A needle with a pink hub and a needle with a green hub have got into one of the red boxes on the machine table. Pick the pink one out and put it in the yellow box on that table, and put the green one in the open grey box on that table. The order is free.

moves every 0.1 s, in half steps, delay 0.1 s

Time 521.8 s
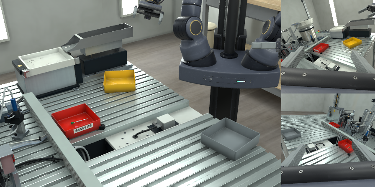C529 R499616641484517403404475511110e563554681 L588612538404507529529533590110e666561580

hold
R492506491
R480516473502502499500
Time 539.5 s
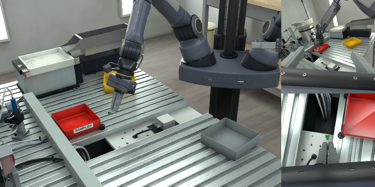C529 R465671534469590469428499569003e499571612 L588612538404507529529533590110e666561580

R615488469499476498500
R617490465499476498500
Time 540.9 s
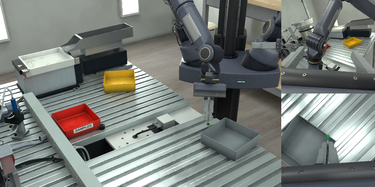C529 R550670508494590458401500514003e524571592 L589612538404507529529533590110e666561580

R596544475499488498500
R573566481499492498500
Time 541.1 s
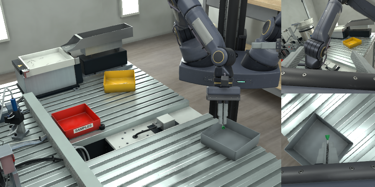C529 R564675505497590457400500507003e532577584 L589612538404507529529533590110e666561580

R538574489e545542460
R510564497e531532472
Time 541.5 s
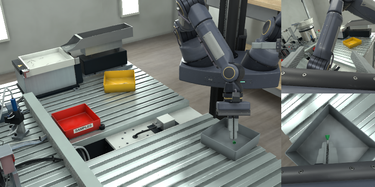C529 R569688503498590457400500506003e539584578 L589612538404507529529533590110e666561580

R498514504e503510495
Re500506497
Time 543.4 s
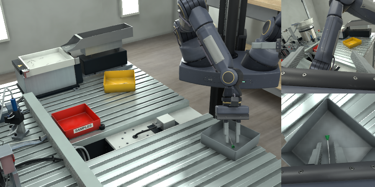C529 R569691503498590457400500506026e540585577 L589612538404507529529533590110e666561580

R496430508
R492408522
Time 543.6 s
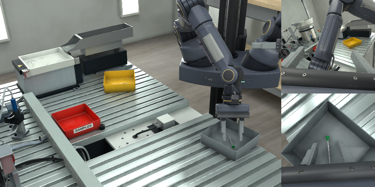C529 R569687503498590457400500506054e538583578 L589612538404507529529533590110e666561580

R490402537
R490412547
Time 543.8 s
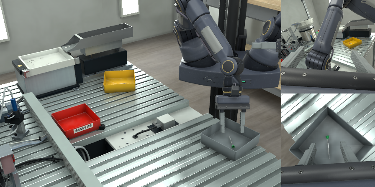C529 R568678505498590457400500506056e536578583 L589612538404507529529533590110e666561580

R492432546
R494454536
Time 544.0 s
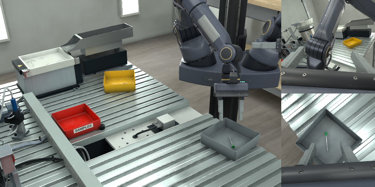C529 R567668510498590457400500506056e533571589 L589612538404507529529533590110e666561580

R498474523
hold
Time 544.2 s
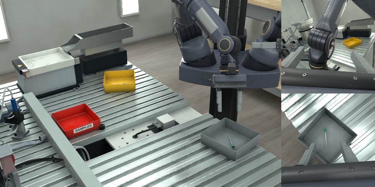C529 R566662514498590457400500506056e531567594 L589612538404507529529533590110e666561580

hold
hold
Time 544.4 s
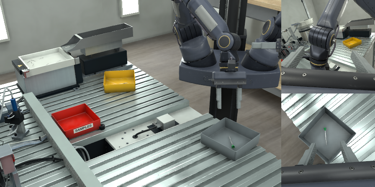C529 R566662515498590457400500506056e530567594 L589612538404507529529533590110e666561580

hold
R500498503
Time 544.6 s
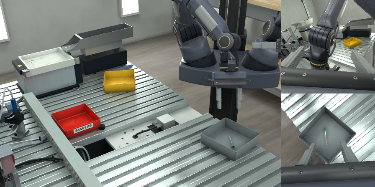C529 R566662514498590457400500506056e531567594 L589612538404507529529533590110e666561580

hold
hold
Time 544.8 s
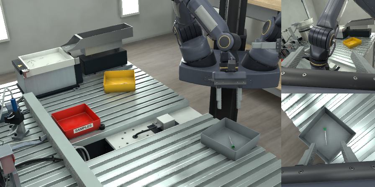C529 R566662515498590458400500506056e531567594 L589612538404507529529533590110e666561580

hold
hold
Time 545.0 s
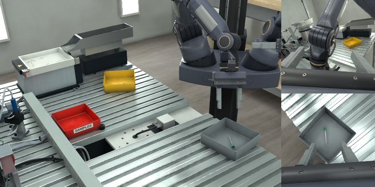C529 R567662515498590458400500506056e531567594 L589612538404507529529533590110e666561580

hold
hold
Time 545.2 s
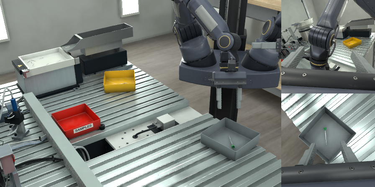C529 R567662515498590458400500506056e531567594 L589612538404507529529533590110e666561580

done
